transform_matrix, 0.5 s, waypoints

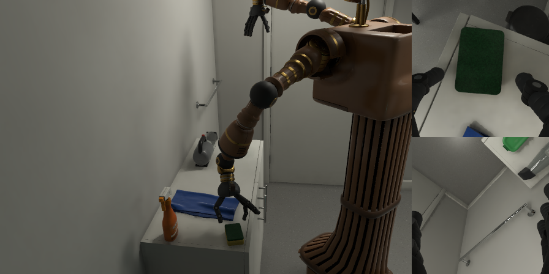R 666 31 663, 0 0 -100, 0 100 0, 126, tips 0 -75 145, 23 74 147, 0 74 147, -23 74 147. L 27 726 73, -52 27 -81, 46 89 0, 78, tips 0 49 145, 23 -102 129, 0 -47 146, -23 -103 129. Camera -883 1377 946, 78 -47 -41, -55 -84 -7
right matrix: -1.000 -0.001 0.000 0.666 -0.001 1.000 0.000 0.031 0.000 0.000 -1.000 0.663; gripper: 0.126; thumb: 0.000 -0.075 0.145; index: 0.023 0.074 0.147; middle: 0.000 0.074 0.147; ring: -0.023 0.074 0.147
left matrix: -0.719 0.458 -0.522 0.027 0.369 0.889 0.272 0.726 0.589 0.003 -0.808 0.073; gripper: 0.078; thumb: 0.000 0.049 0.145; index: 0.023 -0.102 0.129; middle: 0.000 -0.047 0.146; ring: -0.023 -0.103 0.129

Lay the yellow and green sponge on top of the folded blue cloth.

right matrix: -1.000 0.001 -0.001 0.665 0.001 1.000 0.000 0.031 0.001 0.000 -1.000 0.663
left matrix: -0.713 0.473 -0.518 0.004 0.381 0.881 0.280 0.738 0.589 0.003 -0.808 0.024; gripper: 0.079; middle: 0.000 -0.048 0.146; ring: -0.023 -0.103 0.128
